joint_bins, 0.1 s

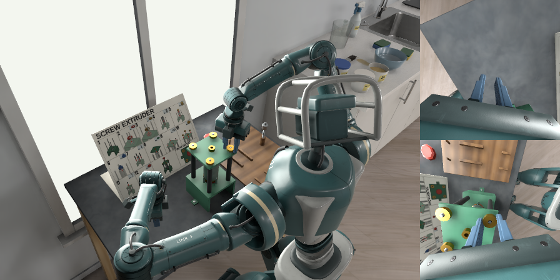R joints 145 6 -118 105 143 -66 142, 331 23 256, 0 0 -100, -93 -36 0, 29. L joints 115 79 -123 124 -91 80 101, 352 341 85, 1 0 -100, 84 -54 1, 22. Torso joints 355. Base. Camera -268 654 1090, 55 -49 -68, -65 -76 2

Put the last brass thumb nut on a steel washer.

128 128 128 128 128 128 128 1 128 128 128 128 128 128 128 51 128 128 128 128
